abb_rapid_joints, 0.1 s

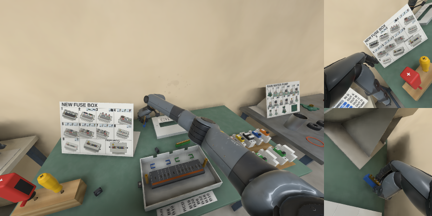R joints 71 21 -52 41 88 -57 -59, 754 -48 887, 20 -5 -98, 23 97 0, 7, tips 17 34 122, 25 58 124, 6 58 124, -13 42 56. L joints -21 73 49 122 91 -84 2, 431 465 1113, 0 0 -100, -97 26 0, 96, tips 17 13 122, 29 -106 123, 6 -107 125, -18 -107 121. Torso joints 643. Base. Head -14 34. Camera 136 -23 1417, 80 -20 -56, -25 -97 0
T_ROB_R: MoveAbsJ [70.7,20.8,-51.7,41.4,87.8,-57.1,-58.9], vmax, fine, tool0;
T_ROB_R: g_MoveTo 7.4;
T_ROB_R: Set_thumb [16.7,34.2,122.3];
T_ROB_R: Set_index [24.5,58.2,124.5];
T_ROB_R: Set_middle [5.6,58.1,124.1];
T_ROB_R: Set_ring [-13.5,41.9,56.4];
T_ROB_L: MoveAbsJ [-21.0,73.3,48.8,122.0,90.6,-84.4,1.7], vmax, fine, tool0;
T_ROB_L: g_MoveTo 96.0;
T_ROB_L: Set_thumb [16.9,12.7,121.9];
T_ROB_L: Set_index [29.1,-106.0,123.5];
T_ROB_L: Set_middle [5.6,-107.0,124.6];
T_ROB_L: Set_ring [-18.0,-107.0,121.0];
Set_torso [643.4];
Set_base [0.0,0.0,0.0];
Set_head [-14.4,34.3];

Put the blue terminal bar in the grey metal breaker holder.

T_ROB_R: MoveAbsJ [70.4,21.5,-51.6,42.9,87.7,-57.5,-58.1], vmax, fine, tool0;
T_ROB_R: g_MoveTo 0.0;
T_ROB_R: Set_thumb [22.0,68.2,105.2];
T_ROB_R: Set_index [22.5,39.0,116.2];
T_ROB_R: Set_middle [5.6,40.7,114.7];
T_ROB_R: Set_ring [-13.3,41.9,56.3];
T_ROB_L: MoveAbsJ [-21.0,73.3,48.7,122.0,90.6,-84.4,1.7], vmax, fine, tool0;
T_ROB_L: Set_thumb [16.8,12.6,122.0];
T_ROB_L: Set_middle [5.6,-106.9,124.6];
